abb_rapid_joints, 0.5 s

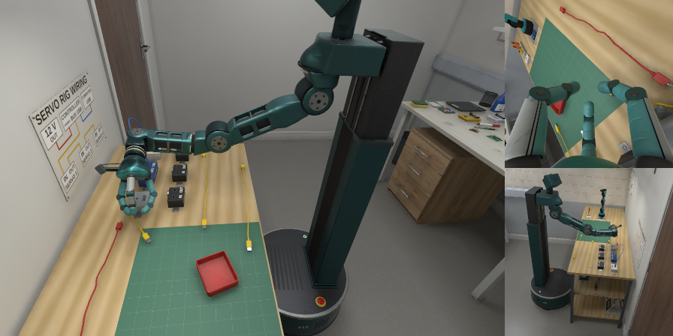R joints -5 58 38 85 -95 96, 616 262 121, -11 69 -71, 11 -70 -70, 33, tips 0 -25 153, 21 12 152, -21 12 152. Torso joints 520. Base. Camera 324 857 701, -6 -82 -57, -100 3 6
MoveAbsJ [-5.2,58.2,37.7,85.0,-94.6,95.6], vmax, fine, tool0;
g_MoveTo 33.1;
Set_thumb [0.0,-25.1,152.5];
Set_index [21.3,12.3,152.2];
Set_middle [-21.5,12.4,152.1];
Set_torso [519.9];
Set_base [0.0,0.0,0.0];

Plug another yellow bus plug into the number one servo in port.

MoveAbsJ [-5.2,58.2,38.8,85.0,-94.7,96.9], vmax, fine, tool0;
g_MoveTo 33.3;
Set_thumb [0.0,-24.6,152.8];
Set_index [21.7,12.2,152.3];
Set_middle [-21.8,12.3,152.2];
Set_torso [462.0];
